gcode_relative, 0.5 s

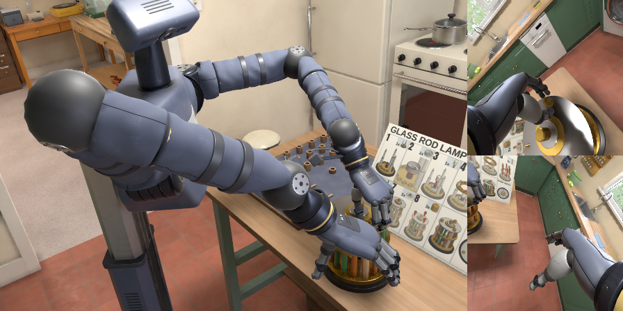R 414 -372 340, 0 0 -100, 100 0 0, 96, tips 15 -12 123, 21 106 124, 4 106 125, -13 107 122, -28 104 102. L 513 -85 206, 1 -1 -100, -51 86 -1, 29, tips 14 -24 124, 24 -68 125, 7 -69 125, -10 -40 66, -22 -39 59. Base. Camera 287 -917 892, -8 87 -49, 99 3 -11

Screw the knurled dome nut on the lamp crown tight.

T2 G91 G1 X-0.2 Y0.1 Z-1.0 A0.5 B0.0 C16.2 S29.3
